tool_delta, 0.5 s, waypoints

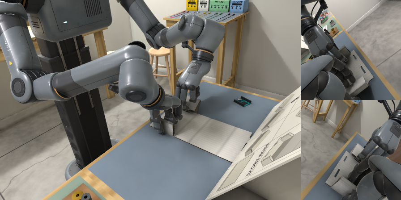R 9 400 507, 1 100 1, 65 -1 76, 19, tips 16 27 124, 25 62 124, 6 64 124, -13 40 65. L 90 386 606, 3 100 3, 65 -5 76, 30, tips 17 -23 123, 26 -69 124, 6 -70 125, -13 -40 63. Base. Camera 418, -4 52 85, 100 8 0

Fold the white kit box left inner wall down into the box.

R500499506501500500499t500502500i500503501m500501500r500500499 L500499503500500500499t500498500i500500500m500501499r500500502 B500500500
